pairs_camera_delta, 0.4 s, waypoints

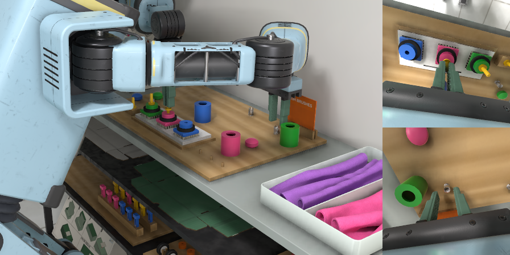R 230 -23 1517, 0 92 38, -57 -31 76, 31. L -59 -69 1529, 0 92 38, -56 -32 76, 6. Base. Camera 612, 0 -92 -38

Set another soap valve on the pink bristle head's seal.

L: position x=-1 y=+8 z=+3 grip=-6 | base forward=+0 left=+0 turn_left=+0.0
